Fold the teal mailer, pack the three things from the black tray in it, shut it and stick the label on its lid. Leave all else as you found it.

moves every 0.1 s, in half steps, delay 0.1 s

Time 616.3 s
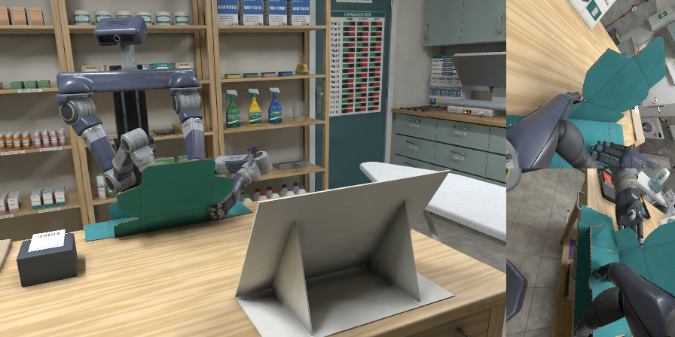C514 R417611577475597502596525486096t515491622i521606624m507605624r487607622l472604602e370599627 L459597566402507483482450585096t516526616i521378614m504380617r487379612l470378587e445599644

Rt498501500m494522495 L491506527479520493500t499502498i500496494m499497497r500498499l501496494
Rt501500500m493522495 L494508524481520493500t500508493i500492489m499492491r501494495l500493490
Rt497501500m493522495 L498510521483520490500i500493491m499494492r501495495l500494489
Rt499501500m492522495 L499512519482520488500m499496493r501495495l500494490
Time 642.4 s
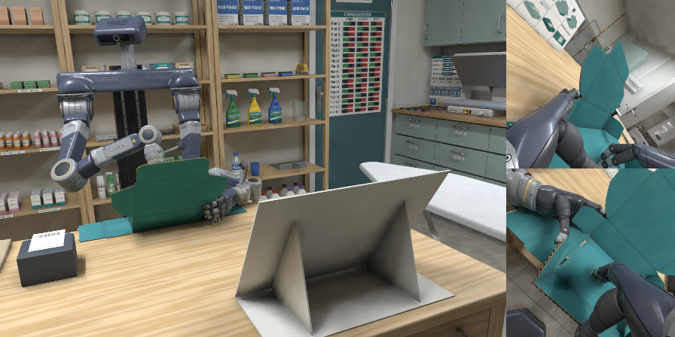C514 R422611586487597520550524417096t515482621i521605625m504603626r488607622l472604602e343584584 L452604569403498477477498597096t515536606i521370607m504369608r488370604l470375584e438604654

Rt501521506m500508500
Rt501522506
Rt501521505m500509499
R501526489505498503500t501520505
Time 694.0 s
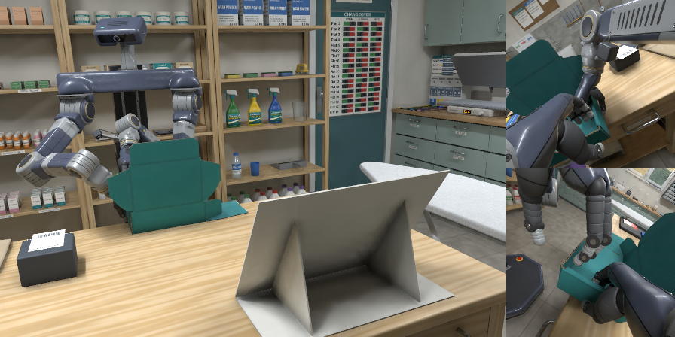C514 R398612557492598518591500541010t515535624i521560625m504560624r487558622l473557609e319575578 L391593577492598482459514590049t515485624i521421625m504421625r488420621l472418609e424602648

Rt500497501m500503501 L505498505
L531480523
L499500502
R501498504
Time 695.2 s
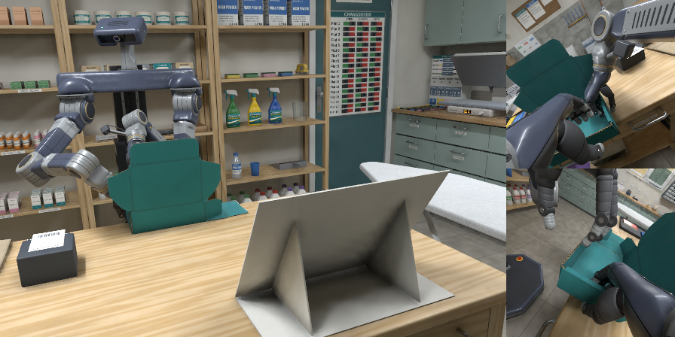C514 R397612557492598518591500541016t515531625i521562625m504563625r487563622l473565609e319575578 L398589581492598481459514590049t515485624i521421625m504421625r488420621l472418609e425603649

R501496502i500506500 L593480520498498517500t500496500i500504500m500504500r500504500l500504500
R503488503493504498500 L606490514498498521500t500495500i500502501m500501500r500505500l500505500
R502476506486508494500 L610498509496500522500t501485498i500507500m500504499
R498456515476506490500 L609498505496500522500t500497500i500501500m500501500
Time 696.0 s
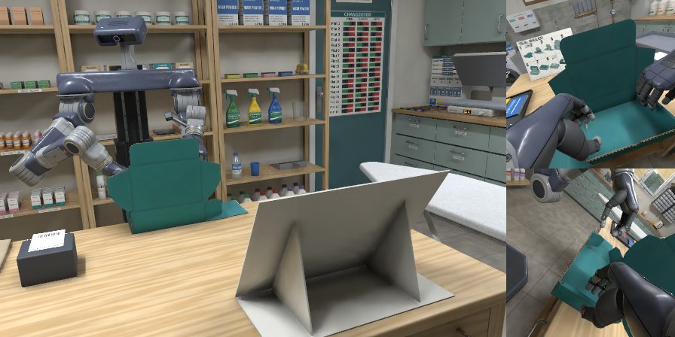C514 R397597559500600500593500538025t515528624i521568625m504568625r487568622l473570609e312575580 L441585585464591478456505590034t515476624i521428625m504426625r488425621l472423609e435606658

R501486502 L609506495495500520500t500503500i500499500
L605512490497500519500
L603522482498498521500
L598536471496498522500
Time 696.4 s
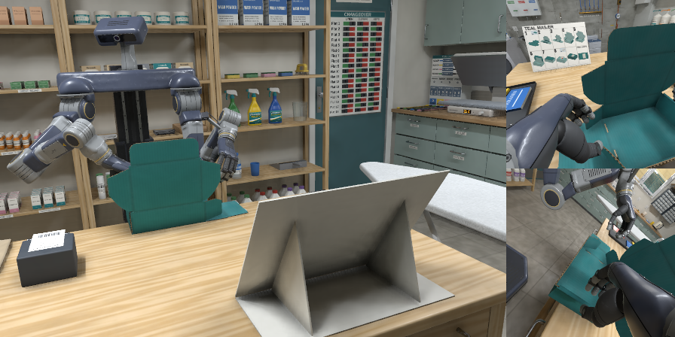C514 R397594559500600500593500538024t515527625i521566625m504567625r487567622l473569609e312572579 L465587583450583475455500590040t515481624i521426625m504425626r488425621l472423609e442604654

L589548463496498522500
L567562457498498521500
L542570455497498519500
R499498502 L511562466497498519500
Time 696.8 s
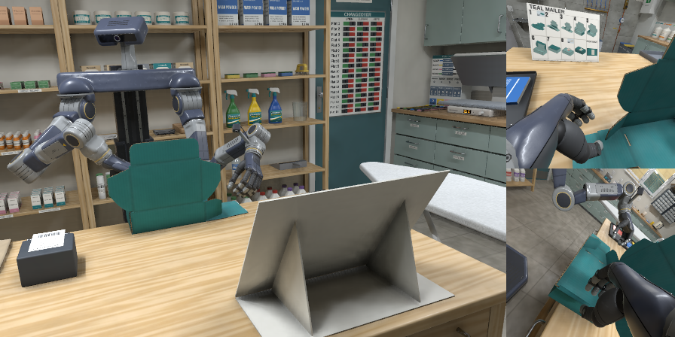C514 R398594559500600500593500538024t515527625i521566625m504567625r487567622l473569609e312572579 L482599574436572473456494589040t515481624i521426625m504425626r488425621l472423609e449601649

L490546478497498518500
R499498502 L485524490497500511500
hold
L496500501
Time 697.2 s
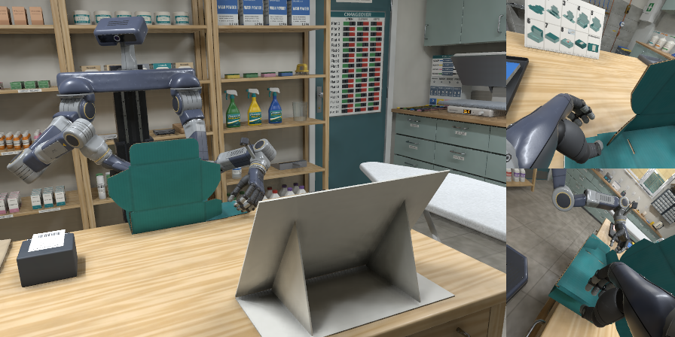C514 R398593559500600500593500538024t515527625i521566625m504567625r487567622l473569609e312572579 L481606570429564471456492589040t515481624i521426625m504425626r488425621l472423609e448601650

hold
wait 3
R498498501 L498498501
hold
hold
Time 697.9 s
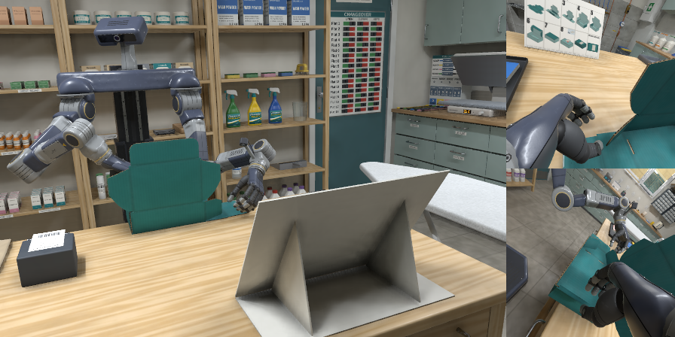C514 R397593559500600500593500538024t515527625i521566625m504567625r487567622l473569609e312572578 L481606570429564471456491589040t515481624i521426625m504425626r488425621l472423609e448601650

hold
R540494516t500492500i500508500m500508500r500508500l500508500
R579494530t500483500i500517500m500517500r500514500l500516500
R586518532t500483500i500517500m500517500l500514500
R570548526r500511500e541512497
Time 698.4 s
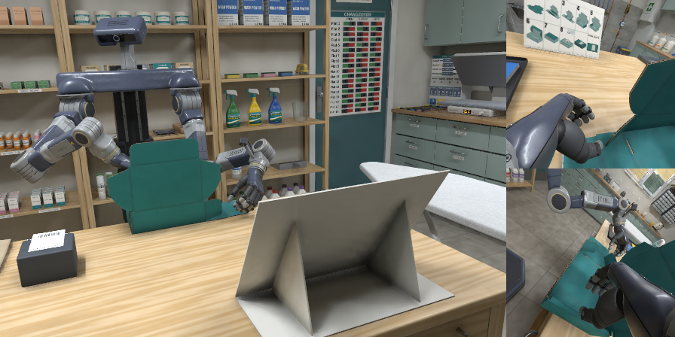C514 R406593562500600500593500538038t515520625i521574625m504574625r487574622l473577609e318571576 L481606570429564471456491589040t515481624i521426625m504425626r488425621l472423609e448601650

R538576517l500503500e516528514
R508588506l500503500e501540525 L492496500
R494572502l500502500e494534524 L462496492
R494550502e496522516 L434498487500498500500
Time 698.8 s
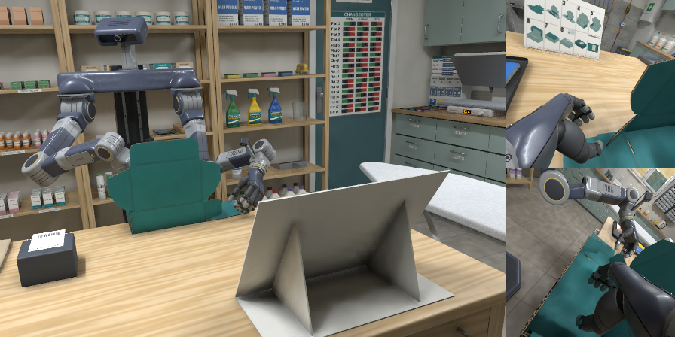C514 R416608565500600500593500538060t515509625i521584625m504585625r487585622l473586609e323577578 L481606570429564471456491589040t515481624i521426625m504425626r488425621l472423609e448601650

R498536501 L436500509
R499530502 L450500539
R499522502t500501500 L462500550
L467502545
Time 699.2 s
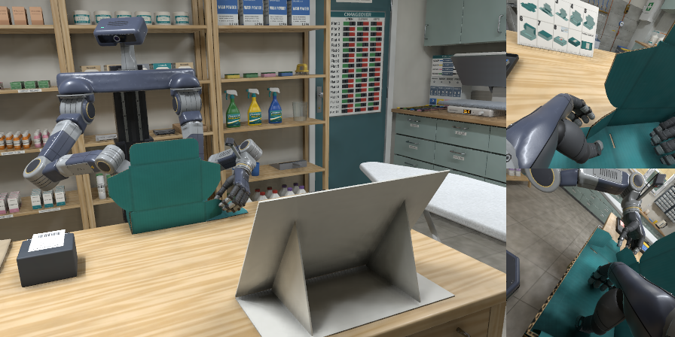C514 R415615565500600500593500537061t515508624i521584625m504584625r487585622l473587609e323580581 L468606572429564470455492589040t515481624i521426625m504425626r488425621l472423609e441605656

Rt500502500 L467500530
Rt500503500 L461500517
L444502499
Rt500504500i499501501 L425504483t500511501i500498500m500498499r500498500l500498500
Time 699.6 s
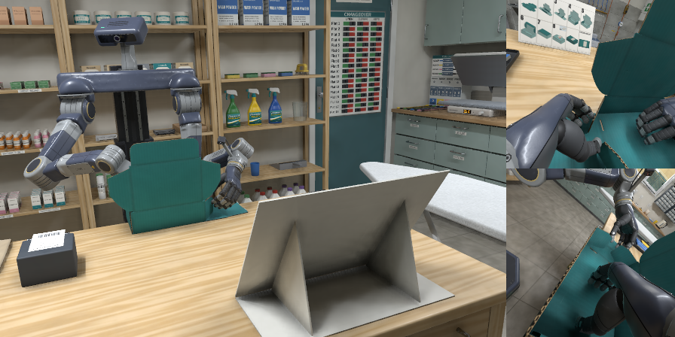C514 R415615565500600500593500538061t515507624i522584625m505583625r487585622l473587609e323580581 L461606579430564470454492589033t515474623i521425625m504425626r488425621l472423609e436608665

Rm499502501 L424504473500502500500t500507501m500498500
Rt500505500i499501501 L432504473t501508501i500496501m500496500r500496500l500496500
L447502479498504499500t501516500i500487500m500489500r500489500l500489500
Ri499501500 L461498488496506499500t502508500i500493500m500496500r500496500l500496500
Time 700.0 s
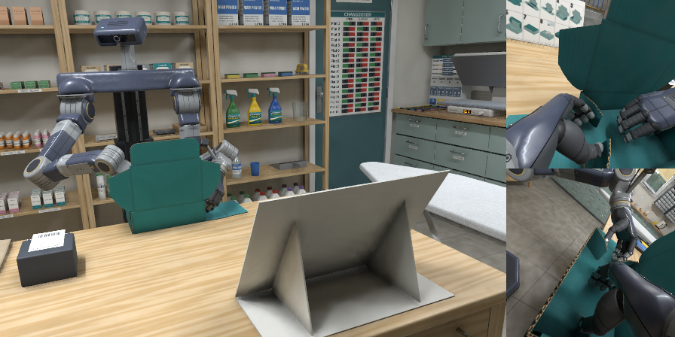C514 R415615565501600500593499538061t515508624i521584626m504584625r487585622l473587609e323580581 L445607574429564471456492589046t514485625i521423625m504423625r488423621l472421609e432609670

L479498493496504499500t501515499i500486499m500491500r500490500l501494500
Rt500505501 L489498497t501513499i500486499m500492500r500492500l501495499
L496498499t501513499i500486499
Rt501506501 Lt501508499i500491499l500496498
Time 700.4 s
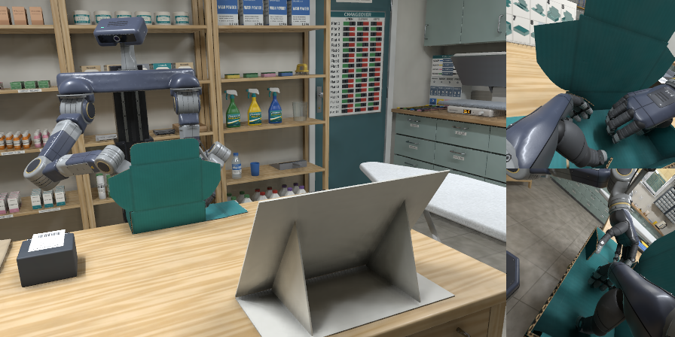C514 R415615565501600500593499538061t515508624i521584625m504584625r487585622l473587609e323580581 L439607572429564471458494591073t515499624i521409625m504413626r488412622l473411609e432609671

Lt500502500i500498500
Lt499490501i500506501m500502500
Rt501506500 Lt500481502i500512502m500504500
Ri498501500m500502501 Lt500473500i500515501m500506499
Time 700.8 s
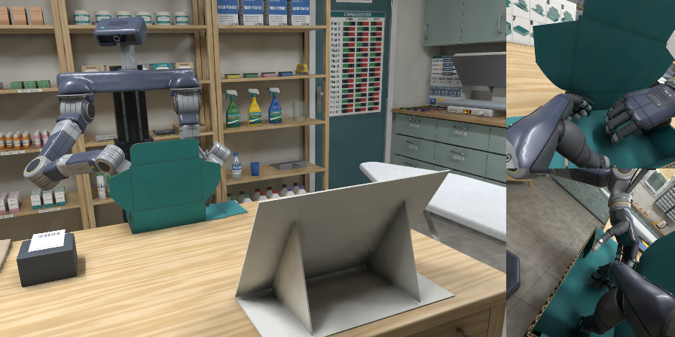C514 R415615565500600500593500538061t515508625i521584625m504584625r487585622l473587609e323580581 L439606572429564471458494591082t516503624i521403625m504409625r488408621l473407607e432609671

L502502499i500511500
L503502497t500492499i500505500m500501500
Rt501507500m499501501 Lt500505500i500498500m500497501
Lt500511501i500495500
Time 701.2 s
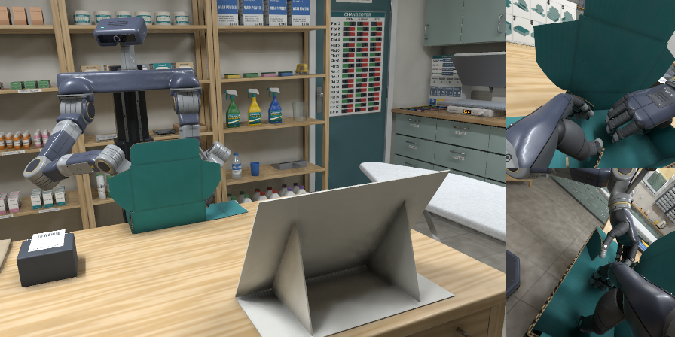C514 R415615565500600500593500538061t515509625i520585625m504585625r487585622l473587609e323580581 L440607572429564471458494591046t516478624i521418626m504415625r488408621l473407607e432609671

Lt500512500i500495499m500496500
Ri500500501 Lt499510500i500496500
Ri501500500 Lt499508500i500497500m500497500
Lt500506500i500497500m500497500
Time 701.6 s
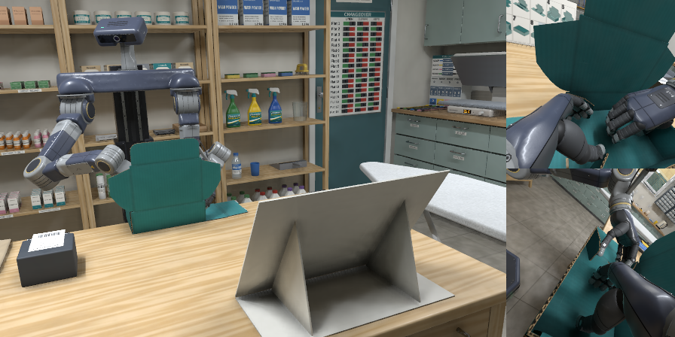C514 R415615565500600500592500538061t515509625i520585626m504585625r487585622l473587609e323580581 L440607572429564471458494591061t515489625i521413626m504412625r488408621l473407607e432609671

Ri501501499
Rt500506500i500499500m500499500 Lt500503500
Rt500509500i500497500m500498500 Lt500503500
Rt500508499 Li500499500
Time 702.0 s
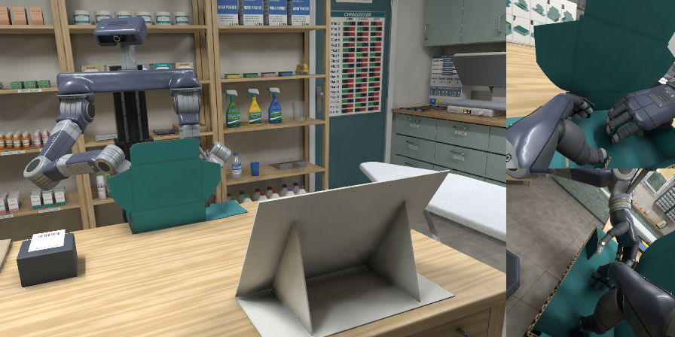C514 R415615565500600499593500538061t515509625i521585625m504585625r487585622l473587609e323580581 L440607572429564471458494591068t515494625i521410626m504411625r488408621l473407607e432609671

R498522501t500507500i500498500 Lm500498500
hold
Rt500505500i500499500 L502500501
Rt500504500m500499500 L515500508500498500500t500502500
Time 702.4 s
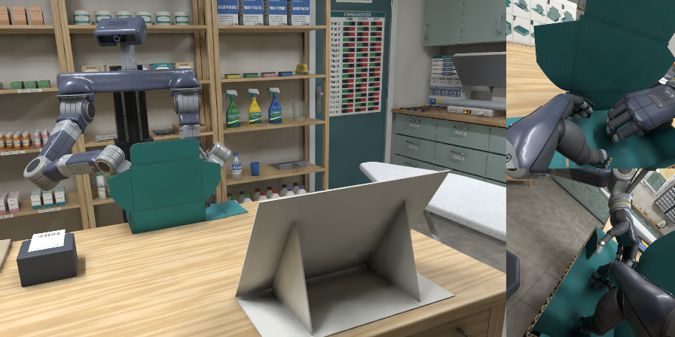C514 R415615565500600500593500538061t515508624i521585625m504584625r487585622l473587609e323580581 L440607572429564471458494591070t515495625i521409626m504410625r488408621l473407607e432609671

L530502517
Rt500503500i500500501 L546502525t500501500
Rm500500501 L560500529t500497500i500502500m500501500
L572490534t500495500i500503500
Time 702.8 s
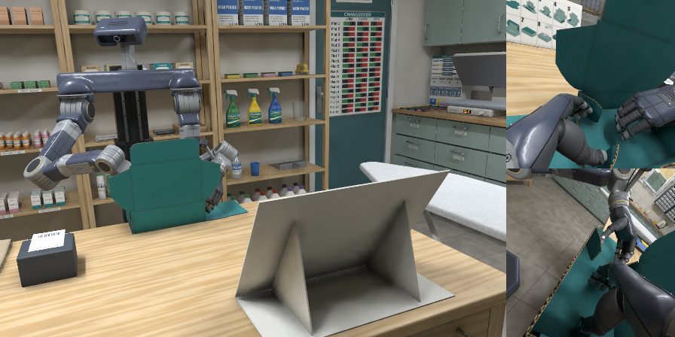C514 R415615565501600500593500538062t515508624i521584625m504584625r487585622l473587609e323580581 L448607576429564470457494590072t515496625i521409626m504409625r488408621l473407607e432609671

L577482537498500499500t500495500
L560478529488508493500t500504499i500498500m500499500l500502501
L536480519479516485500
Ri500501500 L525482516474520482500
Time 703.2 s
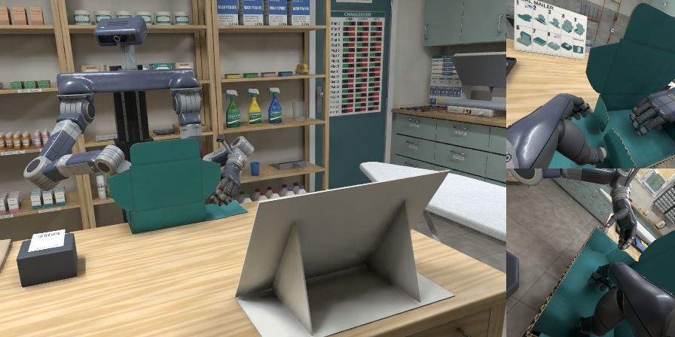C514 R415615565501600500593499538061t516508624i521584626m504584625r487585622l473587609e323580581 L462603583431565469461502592069t515494625i521411626m504409625r488408621l473408608e435608666

L524486518472520483500
L526490520472520483500
Rt499502500 L527492522472520483500t500494500i500502500m500504500r500504500l500504501
L525496524472520483500i500503500m500505500r500505500
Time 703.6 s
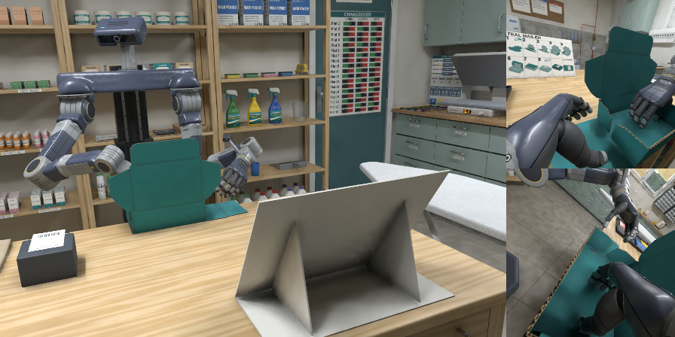C514 R415615565501600500593499538062t516508624i521584625m505584625r487585622l473587609e323580581 L467600587435568465477526594074t515498624i521409626m504409625r488408621l473409608e438608665

L524498527474520482500t500494500i500503500m500505500r500505500
L524500527474520482500i500503500m500504500r500504500
L524502527473520485500i500504500
L522506527473520485500t500498500i500499500m500501500
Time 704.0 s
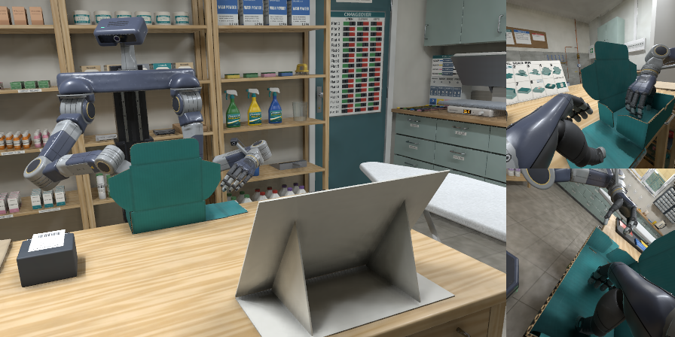C514 R415615565501600500593499538062t516507624i521584625m505584625r487585622l473587609e323580581 L473600593439569461496547588063t515491624i521413626m504415625r488414621l473413609e441607663

L520510528472520483500t500494500i500501500m500501500
L518512528474520482500t500500501i500501500
L516514529474520482500t500501500
L516516527472520483500
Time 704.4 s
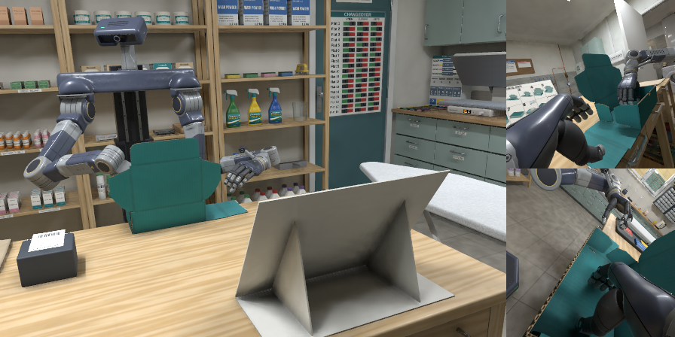C514 R415615565501600500593499538062t516507624i521584625m505584625r487585622l473587609e323580581 L477602599441568456516563576059t515489625i521414626m504416625r488415621l473413609e445606662

L515518525472520483500e527494507
L512522522474520482500e532496526
L510528520474520482500e535498538
L506532513475520484500e533498537
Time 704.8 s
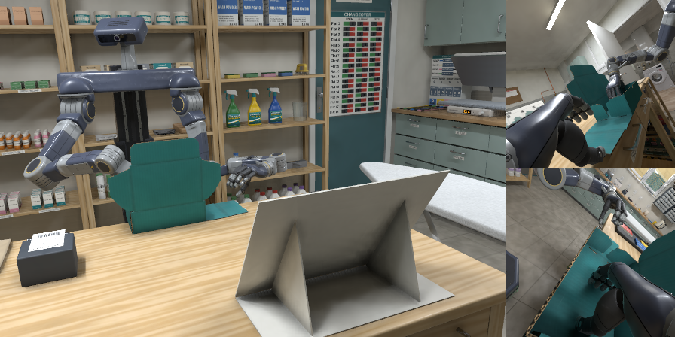C514 R415615565501600500593499538062t516507624i521584625m505584625r487585622l473587609e323580581 L480606604443566451535574558060t515491624i521415626m504416625r488415621l473413609e450605664

L499534504477516486500e526498528
L493534496487510491500e511498516
L491530490
L494518493
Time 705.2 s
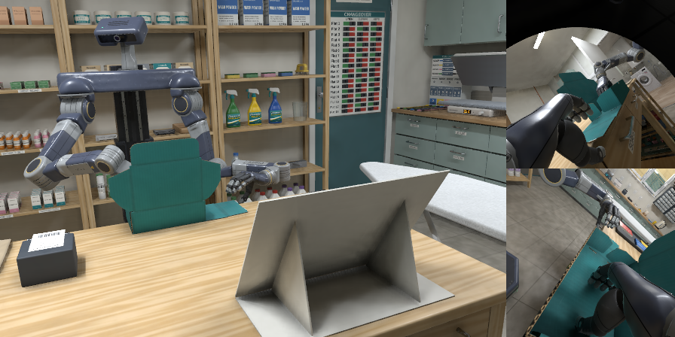C514 R415615565501600500593499538062t516507624i521584625m505584625r487585622l473587609e323580581 L480614605444564448547577543060t515491624i521415626m504416625r488415621l473413609e455605670

hold
hold
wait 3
L498500499
hold
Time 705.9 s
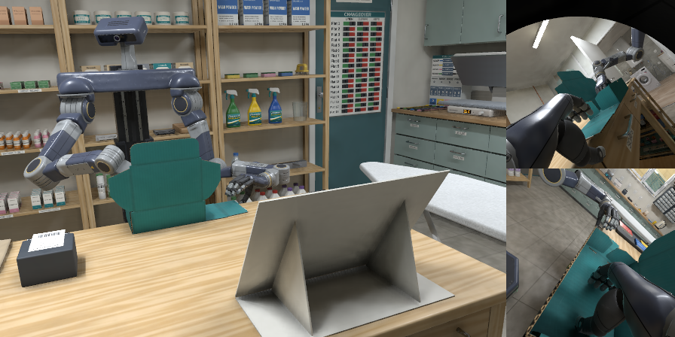C514 R415615565501600500593499538062t516507624i521584625m505584625r487585622l473587609e323580581 L479615604444564448547577544060t515491624i521415626m504416625r488415621l473413609e455605670

hold
hold
L464494475500498500500
L431486455
L443468466
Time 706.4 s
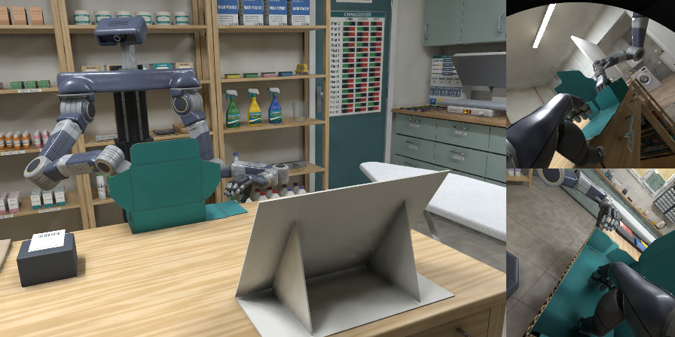C514 R416615565501600500593499538062t516507624i521584625m505583625r487585622l473587609e323580581 L476615602444564448547577544060t515491624i521415626m504416625r488415621l473413609e453606670

L473448485
L483438492500502500500
L478434489500508500500
L470430481498512501500
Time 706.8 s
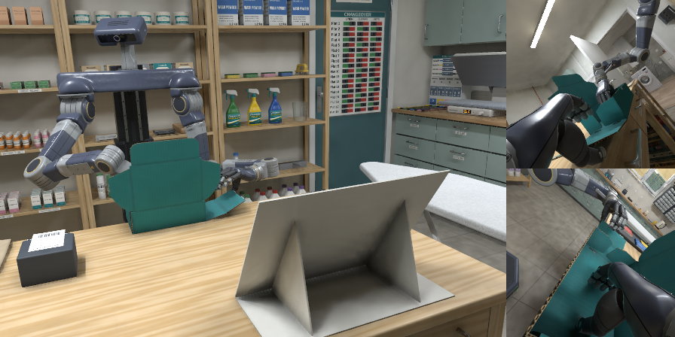C514 R416615565501600500593499538062t516507624i521584625m505584625r487585622l473587609e323580581 L468605597444565448547576544061t515491624i521415626m504416625r488415621l473413609e448607670

L463432473498516501500
L459438464500520500500t500498501
L453448459500522500500
L447458452500524500500t499497501
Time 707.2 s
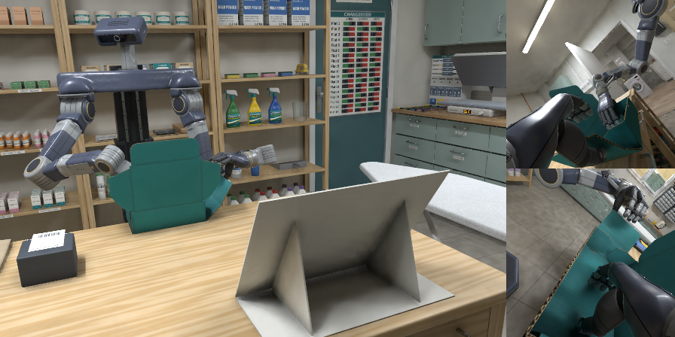C514 R416615565501600500593499538062t516507624i521584625m505584625r487585622l473587609e323580581 L460590591438565455552576538062t516493624i521415626m504416625r488415621l473413609e453605665

L440468448501522502500t499496500
L437482445499520502500
L435496445499518498500t499502500i500503500m500504500r500504500l500504500
L450514460504510491500t499504500m500505500r500505500l500505500
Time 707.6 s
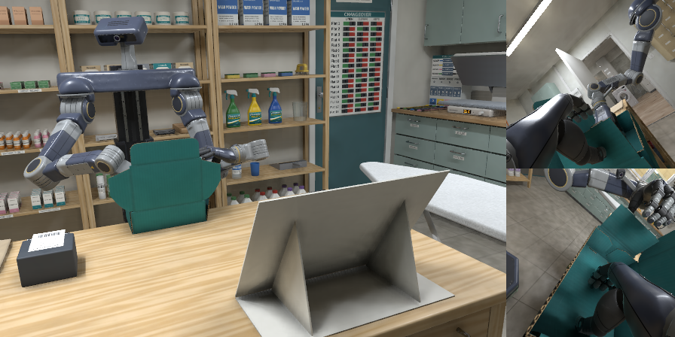C514 R415615565501600500593499538062t515507624i521584625m505584625r487585622l473587609e323580581 L447583581431564466558577528060t516491625i521415626m504416625r488415621l473413609e457601656

L469528479508502483500i500507500m500509500r500509500l500508500
L483534492510500475500i500511500m500512500r500512500l500512500
L491534498512500470500i500512500m500512500r500512500l500512500e511498503
L499530502514498467500i500513500m500512500r500512500l500511500
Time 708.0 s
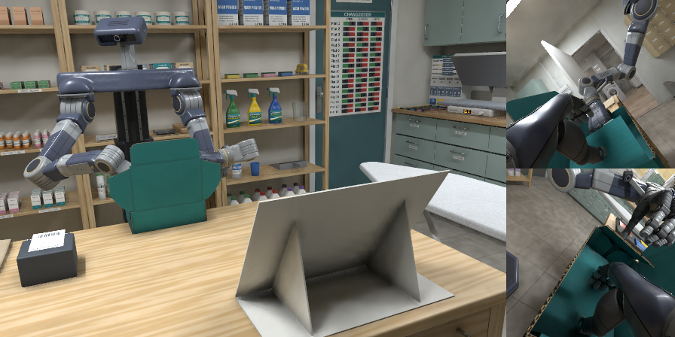C514 R415615565501600500593499538062t515507624i521584625m504584625r487585622l473587609e323580581 L440587575438574474568567529052t516491625i521422626m504425625r488424622l473422609e457599652

L505528503513498465500i500513500m500505500r500511500l500510500
L504524501513500465500i500507500m500505500r500505500l500505500
L500520500516500467500t500500499i500502499m500501499r500504500l500505500
L498516499516498467500t500490499i500504498m500504499
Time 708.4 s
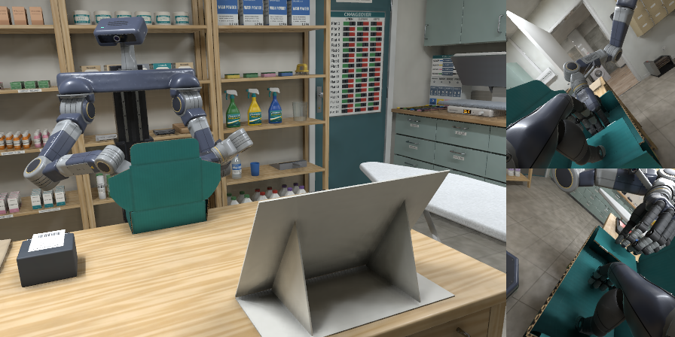C514 R415615565501600500593499537062t515507624i521584625m504584625r487585622l473587609e323580581 L440593576459590482582544535038t516489625i521437626m504435626r488438622l473435609e461597651

L499514498514498467500t501479497i500511497m500507498
L498514499514500467500t502470493i500517495m500510497
L496516499516500467500t501475493i500512496m500507498r500499500l500499500
L495514497513500465500t501483495
